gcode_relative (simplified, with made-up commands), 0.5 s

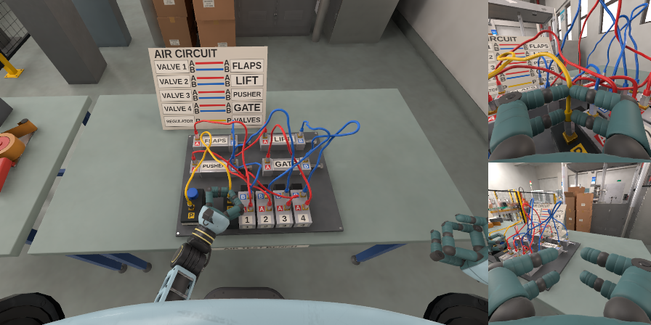R 284 -427 1057, 89 45 -10, 45 -89 -1, 26, tips 19 -21 109, 19 21 109, -19 21 109, -19 -21 109. L 418 33 937, 88 -48 5, -47 -88 -5, 0, tips 19 7 108, 19 -8 109, -19 -12 108, -19 9 106. Base. Head 0 57. Camera 120 -3 1540, 54 0 -84, 0 -100 0

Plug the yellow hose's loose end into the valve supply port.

T1 G91 G1 X-0.4 Y0.0 Z0.1 A0.0 B0.0 C0.0 S25.6
T2 G91 G1 X-0.6 Y0.2 Z-6.8 A-0.5 B0.4 C0.0 S0.0
